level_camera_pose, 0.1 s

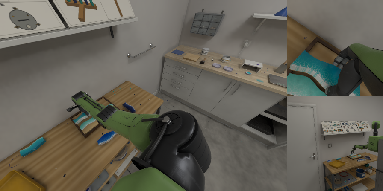R -458 646 428, 12 98 -14, -75 18 63, 49, tips 14 14 124, 23 77 125, 6 78 125, -10 43 55. Base. Head -57 46. Camera 1568, 0 72 70, 100 0 0
R386661357512598486425518563049t500500500i500500500m500500500r500500500 B500500500 E500500

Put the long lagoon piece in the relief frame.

R385664357512598486425518563035t502535491i498483497m499482495r500499501
